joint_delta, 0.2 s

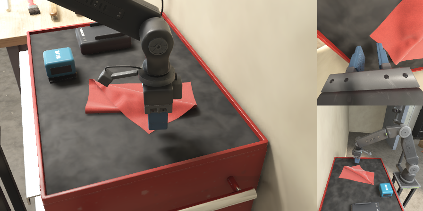R joints 11 26 94 0 60 3, 438 -136 1009, 0 0 -100, 25 97 0, 31. Camera 266 -672 1493, 24 74 -63, 95 -31 -1

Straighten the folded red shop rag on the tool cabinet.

R486494529500478551500
